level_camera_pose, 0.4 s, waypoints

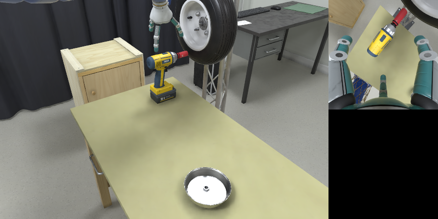R -15 379 1093, 4 95 31, 64 22 -74, 142, tips 0 -82 147, 71 41 147, -71 40 146. Camera 716, -1 57 82, 100 2 0
R496595523504595531564522426142t500500500i500500500m500500500

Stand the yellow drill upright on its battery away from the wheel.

R494593531504594533555526420142t500499500
